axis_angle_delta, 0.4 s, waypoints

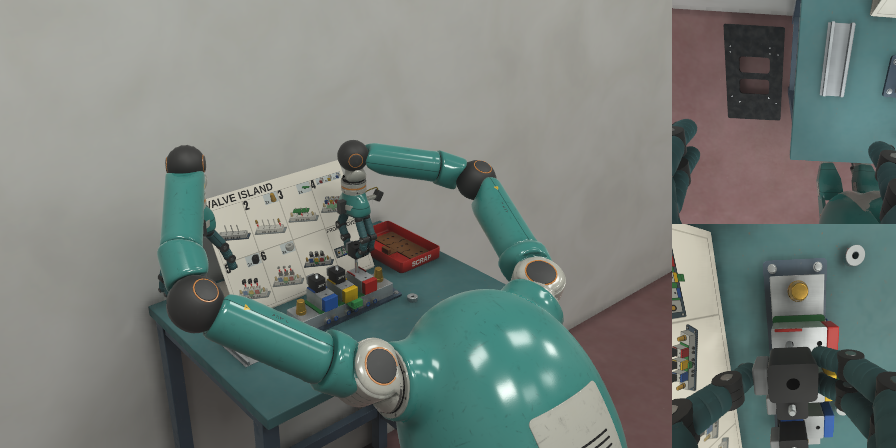R 536 -100 147, 0 0 -100, -100 0 0, 39, tips 0 -28 145, 12 28 147, -12 28 147. L 470 346 261, 0 0 -100, 0 -100 0, 126, tips 0 75 145, 12 -74 147, -12 -74 147. Base. Camera -750 920 1007, 72 -54 -44, -61 -79 -3

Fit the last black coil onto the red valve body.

right position: 0.0 0.0 -1.0; rotation: 0.03 -0.04 1.00 1.0; gripper: 2.5; thumb: 0.0 1.5 -0.5; index: 0.0 -1.3 -0.3; middle: 0.0 -1.4 -0.3
left position: 0.0 0.0 0.0
base: 0.0 0.0 0.0
